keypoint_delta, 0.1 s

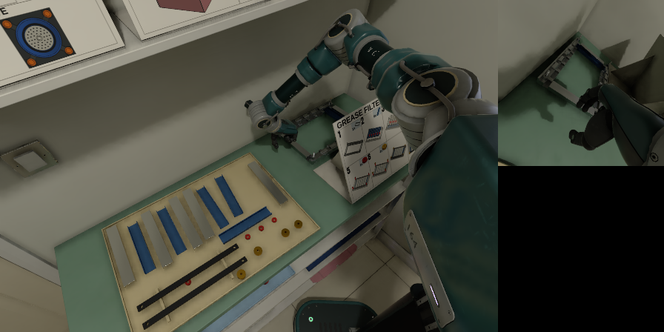R 80 721 729, 0 100 0, 84 0 55, 44, tips 15 17 124, 24 76 125, 6 76 125, -10 40 66, -22 39 59. Base. Camera 1649, -5 76 65, 100 7 0

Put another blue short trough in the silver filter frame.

R466500473497500497504501502t500500500i500500500m500500500r500500500l500500500 B500500500
